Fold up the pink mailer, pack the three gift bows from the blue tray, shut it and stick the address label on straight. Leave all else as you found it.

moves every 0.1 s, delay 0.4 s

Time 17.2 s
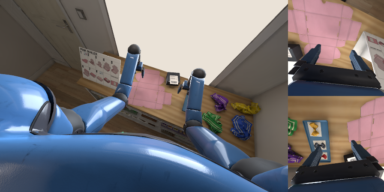C562 R582681352500600500403500523094e566640276 L486667385500600500403500523094e466633311

hold
R499500500 L500500499500501500500
R497500501 L500501497501502500500
R492500502501500500500 L499503495502503501500
R488501502502500499496 L498504492503506502495
R484502503503500499500 L498506489503508503500
R481502504504499499500 L498508486504510503492
R479503504504499499500 L497509484505512503500
R479504505504500500496 L497510483506512503489
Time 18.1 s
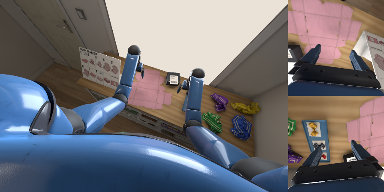C562 R580682352500600501403500523094e565640275 L486668384499600501403499526094e466634310

R479505506504500500500 L497510484506512503500
R479506505504499499500 L497510484505512504500
R479507505504499499500 L498510484505512504500
R480507505504500499495 L498510484505512503495
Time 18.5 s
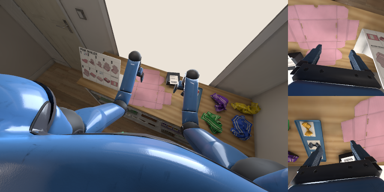C562 R571683354502600507403500522086e561642273 L485672377495599509410492542083e465641298

R480506505504500499500 L498510484505512503500
R480507505505499499500 L498510484506512504497
R481508505505499499500 L498510484506512504500
R481508505504500500496 L498509484505512503497
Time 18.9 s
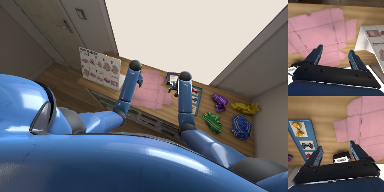C562 R562686357503599513402500522081e558643271 L484677370492598519420483557078e463646287

R481507505504500500500 L498509484505512503500
R482508506504499499500 L498510484505512503497
R482509506504499499500 L498510483505512503500
R482509506504500499496 L498510483506513504497
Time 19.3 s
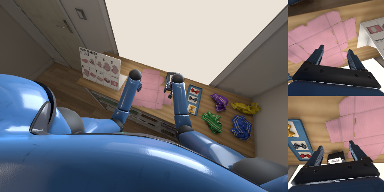C562 R553689359505598519402500521077e555644269 L483681363491595528433473569072e459649274

R482510505504500499500 L499510483506513504500
R482509505505499500500 L499509483505512503500
R483509505504499500500 L498509484505512503500
R484509505504499499497 L498510484506512503495
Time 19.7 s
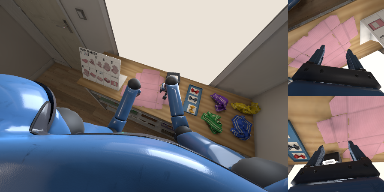C562 R545693362506597525402500521073e552644268 L482685356493592537448465578066e454651262

R484510505504500499500 L499510484506512503500
R483511504 L499509484505512503497
R484511505501500500500 L499509483505512503500
R485512505 L499510483506512503497
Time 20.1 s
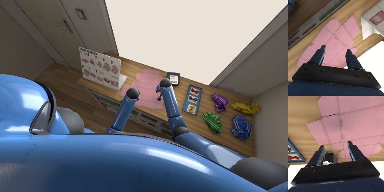C562 R538697364506595530402500520073e551644268 L482689350495589545464457582066e450651253

R485514505 L499509484506512504500
R485514506 L499509484505512504497
R486515507 L500509483505512503500
R487516507 L499509483505512503500
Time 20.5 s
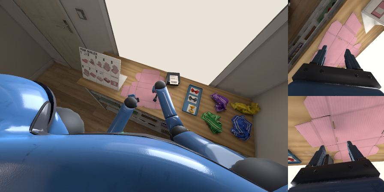C562 R531702366507594534402500520070e548643269 L481693342500585553481448584058e444649241

R489515506 L499508486505511503500
R491511505 L499507488504509502500
R493508503 L500505491503507501500
R496505501 L500503494502504501503
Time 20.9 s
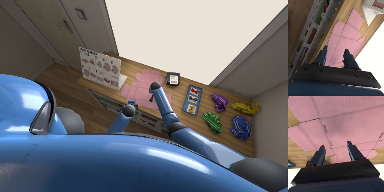C562 R524710369507594534402500520070e544640275 L481698334507580560502440580052e436645230

R498502500 L500502497
hold
hold
L500499500500500500503
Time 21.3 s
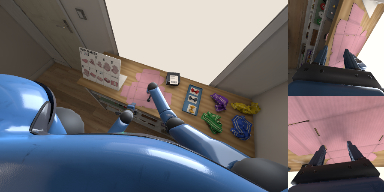C562 R520714371507594534402500520070e542637279 L481701329512577563514436576052e433642225

L500499500500500500495
L500500500
hold
hold
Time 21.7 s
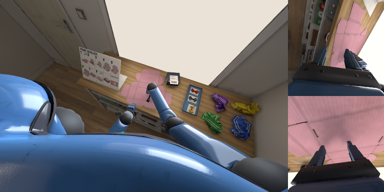C562 R520715371507594534402500520070e541637279 L481701329512577563514436575055e432642225

hold
R500501500
R501503500
R501504501
R500503501
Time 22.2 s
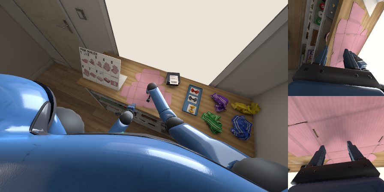C562 R520715371507594534402500520070e541637279 L481701329512577563514436575050e432642225

R500503500
R500504500
R500504500
R500504500
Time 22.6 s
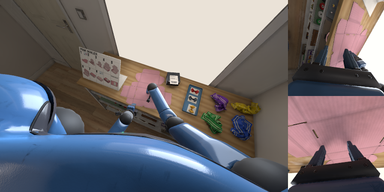C562 R520716371507594534402500520070e541637279 L481701329512577563514436575050e432642225

R500504500
R500504500
R500500500
hold
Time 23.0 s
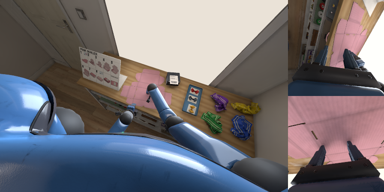C562 R520718371507594534402500520070e541636280 L481701329512577563514436575050e432642225

hold
hold
hold
hold
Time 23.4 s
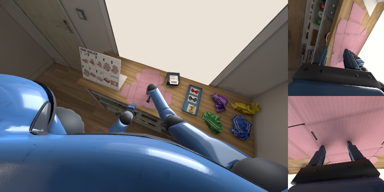C562 R520718371507594534402500520070e541636281 L481701329512577563514436575050e432642225

hold
R501502500
R501505500
R501507500
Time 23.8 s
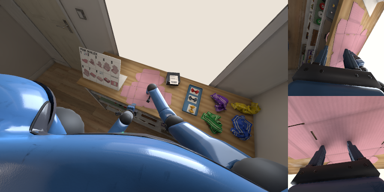C562 R520718371507594534402500520070e541636280 L481701329512577563514436575050e432642225

hold
R501507500500499500500
hold
R500508499
R500507498
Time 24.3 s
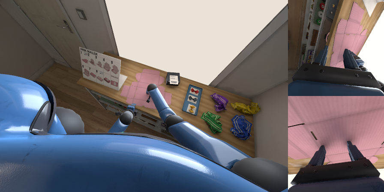C562 R520718372507594534402500520070e541636282 L481701329512577563514436575050e432642226

R500507495
R499507492
R499507489499500500500
R499508486
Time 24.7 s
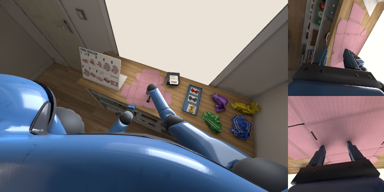C562 R520718372507594535402500519070e541636281 L481701329512577563514436575050e432642226

R498508485
R498508485
R499508485
R499509486
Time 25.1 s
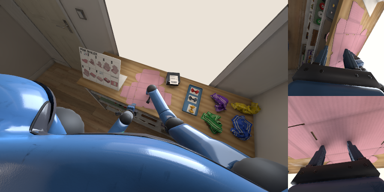C562 R519718369507593536402500519070e541638277 L481701329512577563514436575050e432642225

R499508486
R499509485
R499508485
R499508486
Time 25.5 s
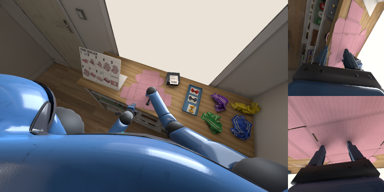C562 R519718365507593536402500519070e542641273 L481701329512577563514436575050e432642225

R499508489
R500508492
R500508493
hold
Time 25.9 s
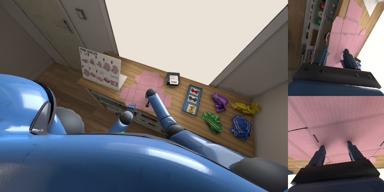C562 R518718362507593536402500519070e543642270 L481701329512577563514436575050e432642225

hold
hold
hold
L499502502
L497505505499500500500
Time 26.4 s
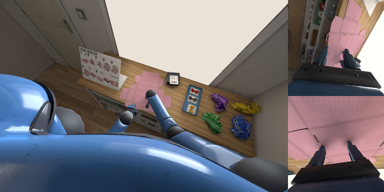C562 R518718360507593536402500519070e543643268 L481701329512577563514436575050e432642225

L494510508498500500500
L493514510497501501500
L494516511496501501500
L495517511496500501500
L497518509497500501500
L499518507497501500500
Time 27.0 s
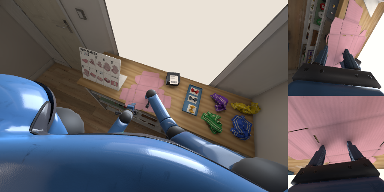C562 R518718360507593536402500519070e543643268 L479705331512578561515437577050e437644226

L501518507
L502517507
L501512506
L500507503
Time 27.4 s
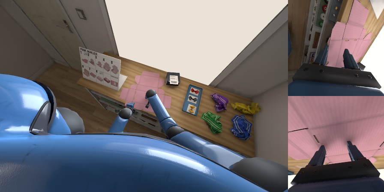C562 R518718360507593536402500519070e543643268 L477711335511581558516441579050e441646230

L500503502
L501501501
hold
L500500500
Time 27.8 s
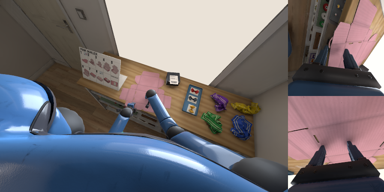C562 R518718360507593536402500519070e543643268 L477718338512582556517442580050e443647234

hold
L499500503500499501500
L499500505
L500500506
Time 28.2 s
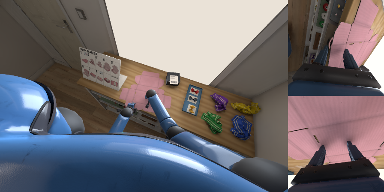C562 R518718360507593536402500519070e543643268 L478719339512582556517442580050e444647235

L501500505
L501498504
L501495502
L501494502
L501494502
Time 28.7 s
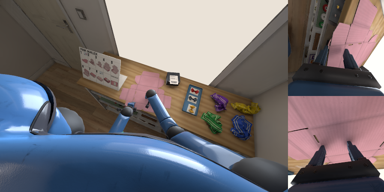C562 R518718360507593536402500519070e543643268 L477719341511582556516442580050e444648236

L501493502
L501493503
L501493504
L501493504
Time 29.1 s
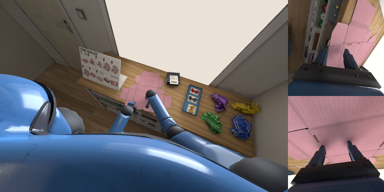C562 R518718360507593536402500519070e543643268 L478718341511582556516443580051e444648236

L501493505
L501493505
L502493505
L502493506
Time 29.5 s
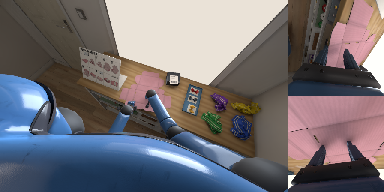C562 R518718360507593536402500519070e543643268 L478715341511582556516443581051e444648236

L502493507
L503493507
L503494507
L503494507
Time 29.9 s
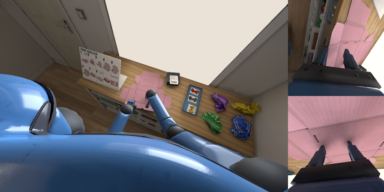C562 R518718360507593536402500520070e543643268 L478713342511582556517443581051e445648237

R501509495 L503494508
L503494508
L503494508
L503495508
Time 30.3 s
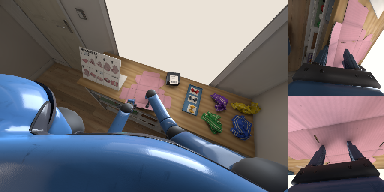C562 R518718361507593536402500520070e544643268 L478711344510582556517443581051e445648238

L502495508
L502495508
L502495508
L502496508
